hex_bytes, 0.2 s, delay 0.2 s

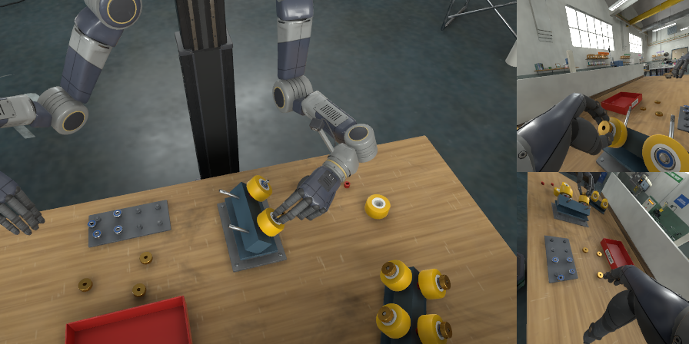R -516 717 506, 0 100 0, 86 0 -51, 96, tips 15 -12 123, 21 106 124, 4 106 125, -13 107 122, -28 104 102. L 51 740 517, -68 70 -20, 25 49 84, 21, tips 16 -29 124, 23 -63 125, 6 -65 125, -10 -43 56, -22 -42 51. Base. Camera 870, 0 76 65, 100 0 0

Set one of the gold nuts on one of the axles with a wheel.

8008008008008008000008008008008008008008008008008008008008008008007FA80A7FB80B81DB64F03800800800800800800800800800800800800800800800800800800
